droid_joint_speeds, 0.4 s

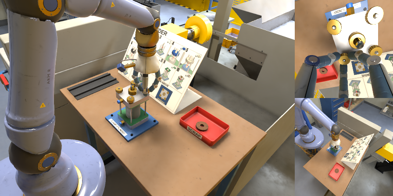R joints -3 11 0 107 0 62 -36, 463 22 166, 0 0 -100, 78 63 0, 20, tips 0 -17 145, 16 9 146, -17 9 146. Torso joints 503. Base. Camera 1 -407 646, 57 52 -64, 69 -72 3

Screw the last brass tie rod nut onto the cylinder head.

[-0.02, -0.01, -0.02, -0.01, 0.00, 0.01, 0.22, 0.96, 0.000, 0.000, 0.000, 0.000, 0.000, 0.000, 0.000, 0.000, 0.000, 0.000, 0.000, 0.000, 0.000]
